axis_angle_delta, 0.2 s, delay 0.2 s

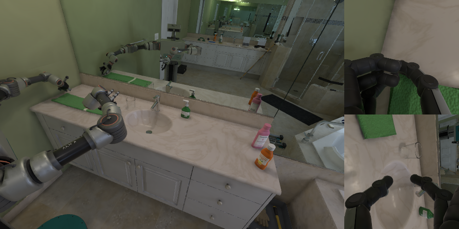R 673 107 191, 70 42 -57, 60 9 80, 29, tips 0 -24 145, 23 102 130, 0 22 147, -23 103 129. L 659 845 54, 47 54 -70, 44 -83 -35, 0, tips 0 0 145, 23 -11 108, 0 -11 108, -23 -11 146. Base. Camera 189 -793 795, 66 48 -57, 63 -77 7

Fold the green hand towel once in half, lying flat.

right gripper: 2.8; thumb: 0.0 0.0 0.0; index: 0.0 0.1 -0.1; middle: 0.0 0.0 0.0; ring: 0.0 -0.1 0.1
left position: 0.1 0.0 -1.9; rotation: 0.79 0.21 0.57 0.9; thumb: 0.0 0.0 -0.1; index: 0.0 0.0 0.1; middle: 0.0 0.0 0.0; ring: 0.0 0.0 0.0
base: 0.0 0.0 0.0
